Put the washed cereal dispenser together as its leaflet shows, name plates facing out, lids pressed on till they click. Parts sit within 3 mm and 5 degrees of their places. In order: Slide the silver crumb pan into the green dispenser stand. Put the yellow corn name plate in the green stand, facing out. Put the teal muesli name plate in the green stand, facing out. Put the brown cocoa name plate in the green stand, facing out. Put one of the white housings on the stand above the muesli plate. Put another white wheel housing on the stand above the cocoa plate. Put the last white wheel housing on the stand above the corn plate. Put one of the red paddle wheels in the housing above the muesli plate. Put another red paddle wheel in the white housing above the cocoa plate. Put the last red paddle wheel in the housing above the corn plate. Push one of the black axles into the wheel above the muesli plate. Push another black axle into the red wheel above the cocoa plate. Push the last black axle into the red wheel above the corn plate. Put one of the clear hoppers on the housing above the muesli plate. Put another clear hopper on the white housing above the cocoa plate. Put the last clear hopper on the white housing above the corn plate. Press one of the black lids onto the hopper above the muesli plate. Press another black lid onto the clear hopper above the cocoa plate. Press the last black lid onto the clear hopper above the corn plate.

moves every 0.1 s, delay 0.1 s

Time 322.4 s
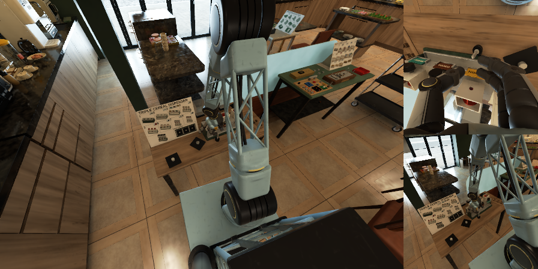C553 R529692408521596521411527463026t500475676i530523678m500523678r470625657e523521345

R502500501496500510500e542500505
R503500501496500510500
R502500501496500509500e542503504
R502500501496500509500e543505504
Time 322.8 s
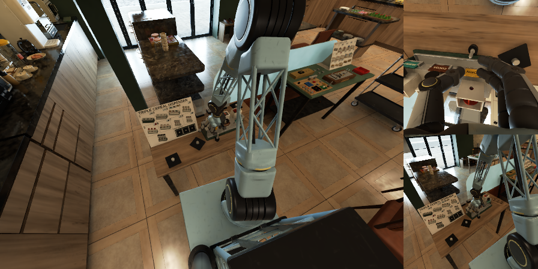C553 R529692409508598516409514461026t500475676i530523678m500523678r470625657e539521347

R502500501495500510500e544506504
R502499501495500511500
R503500502495500511500e547510503
R503501502495500512500e547512503
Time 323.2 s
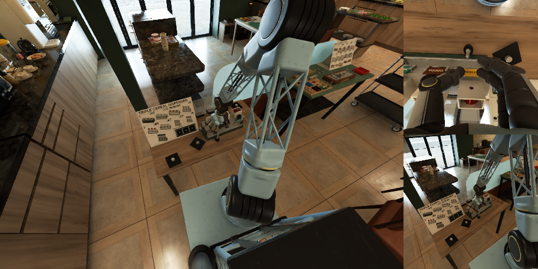C553 R529692409495599510408499461026t500475676i530523678m500523678r470625657e556523349

R502501501495500513500e548515503
R503501501494500514500e552519502
R504501501493500516500e554523503
R504501502493500517500
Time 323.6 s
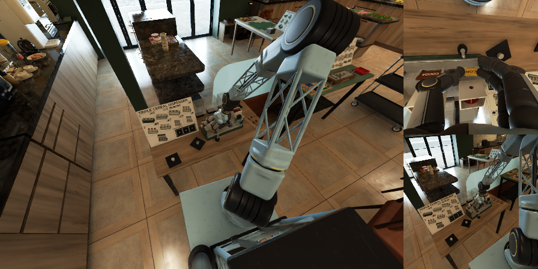C553 R530692409479598502410481462026t500475676i530523678m500523678r470625657e574529350

R503501502494500515500
R501501501498500505500
R498500501502500495500
R495499500502499495500
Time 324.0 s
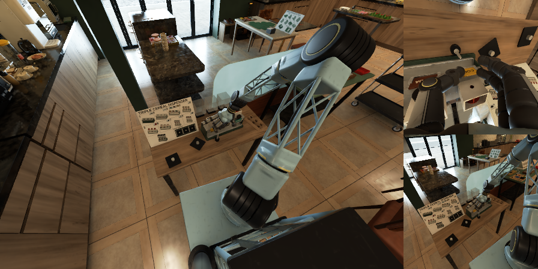C553 R530693410462592495414463464026t500475676i530523678m500523678r470625657e590537350

R499499501500500500500
R503500501
R500500500500500501500
R498500500
